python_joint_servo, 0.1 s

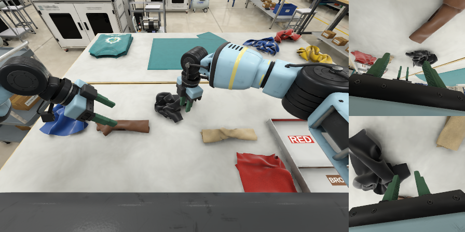R joints 107 14 -95 69 -86 80 116, 563 -47 917, -5 9 -99, -87 -49 0, 34. L joints 98 67 -76 121 98 -62 -19, 447 209 1009, 18 -53 -83, 94 33 -1, 77. Torso joints 451. Base. Head 0 52. Camera 162 0 1359, 62 0 -79, 0 -100 0
right.servo_j([1.871, 0.238, -1.660, 1.213, -1.506, 1.405, 2.024])
right.gripper.move(0.034)
left.servo_j([1.710, 1.168, -1.321, 2.112, 1.713, -1.089, -0.337])
left.gripper.move(0.077)
torso.move(0.451)
base.move(0.000, 0.000, 0.000)
head.move(0.000, 0.908)

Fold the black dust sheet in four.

right.servo_j([1.841, 0.143, -1.689, 1.105, -1.550, 1.379, 2.010])
right.gripper.move(0.044)
left.servo_j([1.640, 1.232, -1.297, 2.093, 1.836, -1.018, -0.573])
left.gripper.move(0.080)
head.move(-0.001, 0.907)
